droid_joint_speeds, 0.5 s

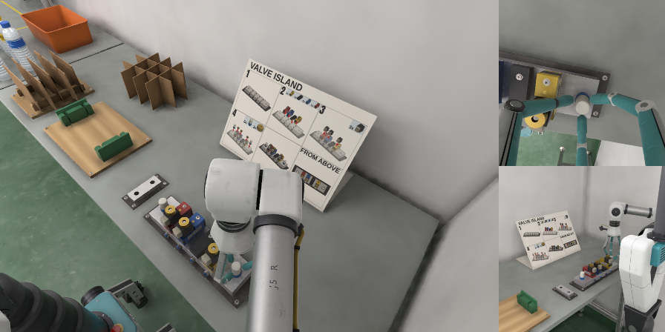R joints 66 82 -59 117 -92 96 -37, 391 -359 75, -1 -1 -100, -31 -95 1, 28, tips 0 -20 200, 19 10 200, -17 10 199. Torso joints 325. Base. Camera 215 -532 696, 51 42 -75, 65 -76 2

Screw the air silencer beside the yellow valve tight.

[0.00, 0.00, 0.00, 0.00, 0.00, 0.00, 0.00, 0.91, 0.000, 0.017, 0.000, -0.014, -0.007, 0.000, 0.009, -0.005, 0.001, 0.000, 0.000, 0.000, 0.000]
